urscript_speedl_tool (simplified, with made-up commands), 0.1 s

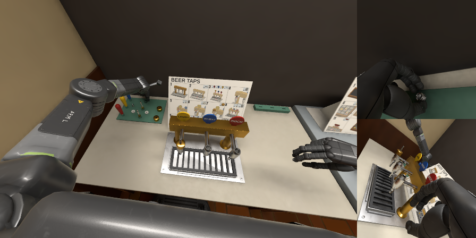R 412 403 128, -36 91 18, -82 -40 41, 26, tips 15 26 124, 24 67 126, 7 68 126, -10 40 66, -21 39 60. L -225 596 641, 0 100 1, 35 1 -94, 20, tips 15 -29 125, 24 -63 126, 6 -65 126, -10 -40 66, -22 -39 60. Base. Head 7 52. Camera 624, 0 80 60, 100 0 0

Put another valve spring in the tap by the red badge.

right: speedl(in_tool([0.000, 0.000, 0.000, 0.00, 0.00, 0.00]), a=5)
right: rq_move(185)
right: set_thumb([0.000, 0.000, 0.000])
right: set_index([0.000, 0.000, 0.000])
right: set_middle([0.000, 0.000, 0.000])
right: set_ring([0.000, 0.000, 0.000])
right: set_little([0.000, 0.000, 0.000])
left: speedl(in_tool([0.000, 0.000, 0.000, 0.00, 0.00, 0.00]), a=5)
left: rq_move(228)
left: set_thumb([0.001, -0.034, 0.005])
left: set_index([0.000, 0.031, 0.010])
left: set_middle([0.000, 0.031, 0.006])
left: set_ring([0.000, 0.000, 0.000])
left: set_little([0.000, 0.000, 0.000])
set_base([0.000, 0.000, 0.00])
set_head([0.00, 0.00])
